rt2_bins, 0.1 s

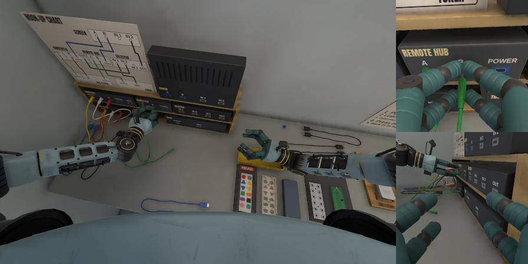R 407 -186 944, 41 91 9, 91 -41 0, 50, tips 19 -33 131, 19 33 131, -19 33 131, -19 -33 131. L 544 207 951, 94 -16 -31, -19 -98 -5, 0, tips 19 6 130, 19 -6 130, -19 -9 131, -19 9 131. Base. Head 0 60. Camera 120 0 1519, 49 0 -87, 0 -100 0

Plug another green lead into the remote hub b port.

0 128 128 128 128 128 128 140 128 128 128 128 128 128 128 128 128 128 128 128 129 128 128 128 128 128 255 128 128 128 128 128 128 128 128 128 128 128 128 128 128 128 128 128
